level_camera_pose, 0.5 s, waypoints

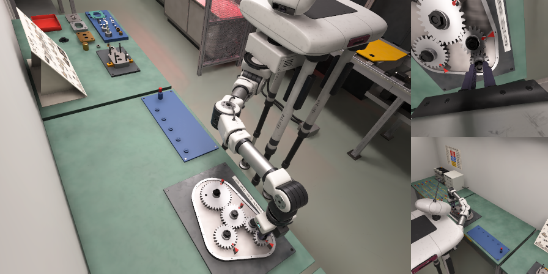R 282 763 339, 0 100 1, 91 -1 41, 16. Base. Camera 832, 9 72 69, 99 -13 0
R571691335500600501591499541016 B500500500

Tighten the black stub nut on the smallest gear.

R570691335500600500571500429000
